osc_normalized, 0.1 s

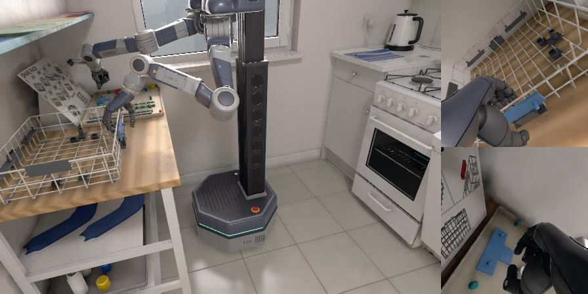R 640 -312 903, 0 0 -100, -1 -100 0, 9, tips 18 30 106, 18 64 107, 6 44 74, -10 40 66, -21 39 60. L 487 290 922, -1 0 -100, -100 -2 1, 51, tips 15 -14 124, 21 -80 125, 4 -79 125, -12 -80 121, -28 -82 109. Base. Camera 340 1257 1328, -19 -85 -50, -97 25 -6

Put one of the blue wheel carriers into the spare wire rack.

[0.000, 0.000, 0.000, 0.000, 0.000, 0.000, 0.82, 0.000, 0.000, 0.000, 0.000, 0.000, 0.000, 0.000, 0.000, 0.000, 0.000, 0.000, 0.000, 0.000, 0.000, 0.000, -0.030, -0.002, -0.002, 0.000, 0.000, 0.000, -0.06, 0.000, 0.000, 0.000, 0.000, 0.000, 0.000, 0.000, 0.000, 0.000, 0.000, 0.000, 0.000, 0.000, 0.000, 0.000, 0.000, 0.000, 0.000]
